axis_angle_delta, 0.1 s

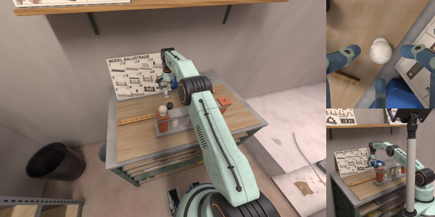R 678 5 91, -1 0 -100, 100 0 -1, 64, tips 0 -40 147, 34 20 147, -35 20 147. Base. Head -14 50. Camera 48 191 646, 62 -16 -77, -24 -97 0

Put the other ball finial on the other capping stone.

position: 0.2 0.0 -2.4; rotation: -0.11 -0.99 0.04 0.4; gripper: 6.4; thumb: 0.0 -0.1 0.0; index: 0.0 0.0 0.0; middle: 0.0 0.0 0.0
base: 0.0 0.0 0.0
head: 0.0 0.1
